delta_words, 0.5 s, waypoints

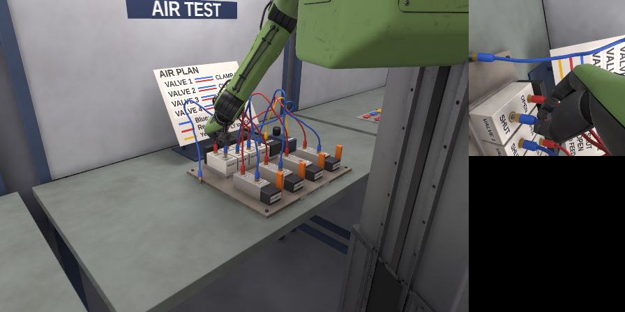R -30 377 1010, 39 75 53, -84 5 54, 0, tips 19 38 124, 22 56 125, 6 34 92, -11 40 109. Base. Camera 1361, 0 39 92, 100 0 0

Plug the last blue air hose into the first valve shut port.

R away 1 tipaway 0 open 1t501507498i499492497m500500500r500500500 B500500500
